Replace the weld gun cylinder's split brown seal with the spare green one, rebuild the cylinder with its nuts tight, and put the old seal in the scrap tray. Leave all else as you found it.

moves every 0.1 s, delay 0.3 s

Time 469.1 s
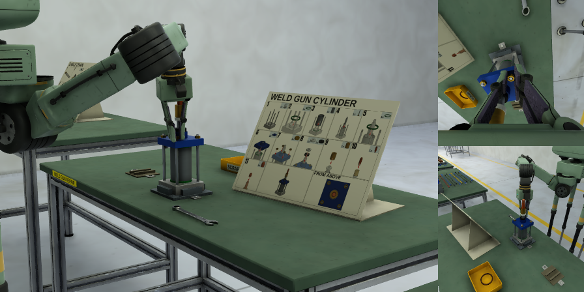C510 R473562651503599515404507472013e467508552

R500500500500500500506
hold
hold
R501500500500496499500
R501500500499477497500e508513502
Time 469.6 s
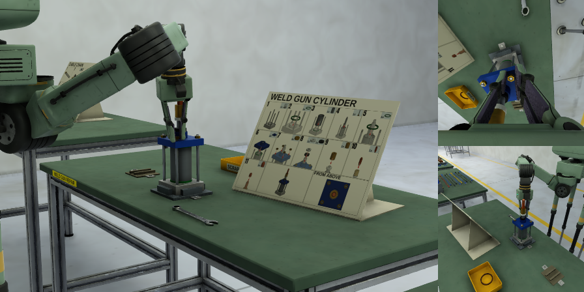C510 R473562651503599515404507472019e467508552

R502500501499456494500
R502500502499446492500
R502500502498443491500
R501499503498444491500e512522509
R501500503498443492500
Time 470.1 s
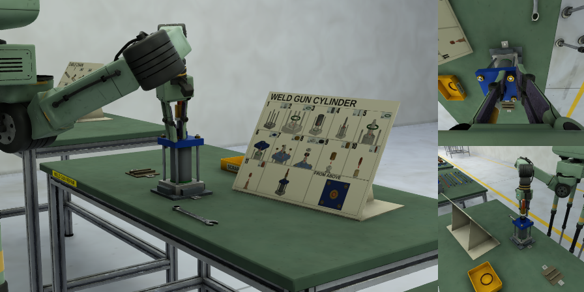C510 R474561651502599515418510444019e470513552

R500500503498443492500
R499500503498443491500
R499500503499444491500
R499500502499448492491e502504503
R499500501499466495500
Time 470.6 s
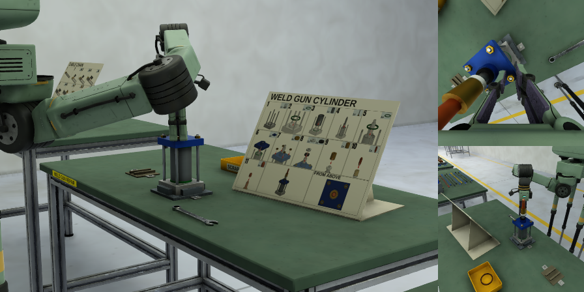C510 R474561652502599515510514402019e476525556

R499500500499487498500
hold
R500500500500504501500
R501500499501523504497
R501500498501544507497
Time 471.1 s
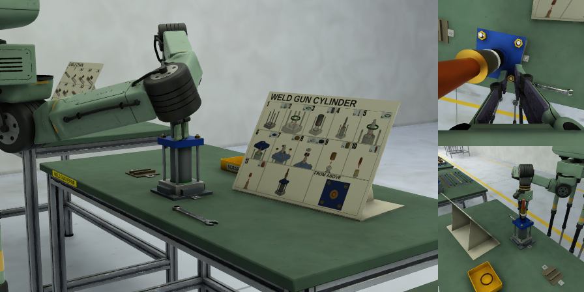C510 R474561653503599515573508432013e478528558

R501500497501555508506
R501500497501556508500
R500500497502556508500
R500500497502557508500e490482494
R499500497501557508500e495492496
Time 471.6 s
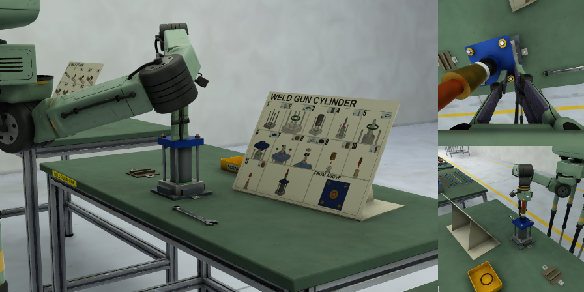C510 R474561653502599514527513405013e475522556

R499500498501557509500
R498500498502556509500e490483496
R498500499502553508510
R499500499501533504506
R500500499500513502500
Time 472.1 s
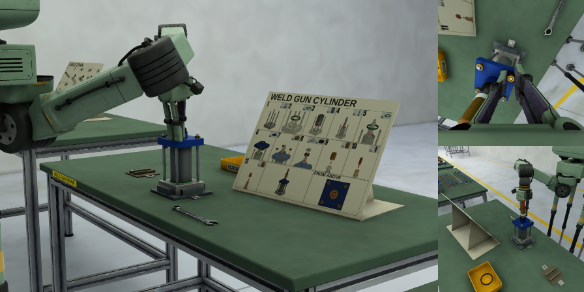C510 R474562651503599514431512429013e471514553

R500500500
R500500500500496500500
R501500501499477496500
R502500501499456493500e513522504
R502500502498446492500
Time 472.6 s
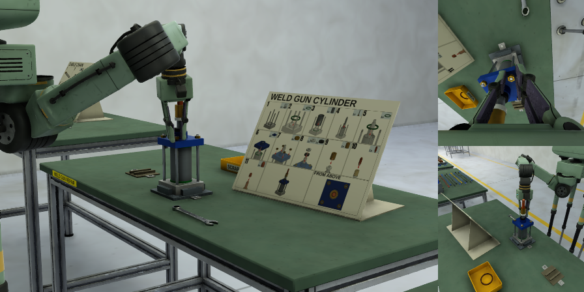C510 R473562651502599515404507472019e467508552

R502500502498443491500
R501500503498444491500
R500499503499443492500e511523508
R500500503498444492500
R500500503498442491500
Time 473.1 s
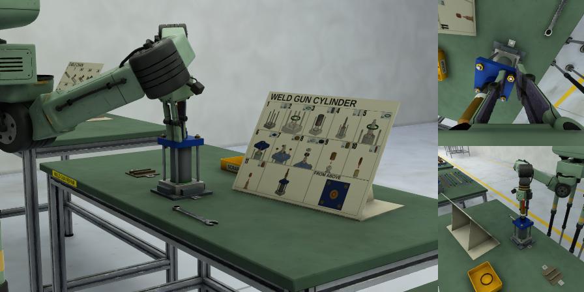C510 R474562651503599515448514416019e472517554

R499500503498442491500
R498500502499448493491e502504504
R499500501499467495500
R500500500500488498500
hold
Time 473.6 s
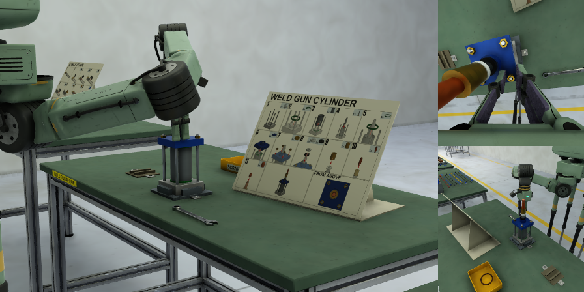C510 R474561653503599514549511414019e477528558

R500500500500500500500
hold
R500500500500504501497
R501500499501523504497
R501500498501544506497
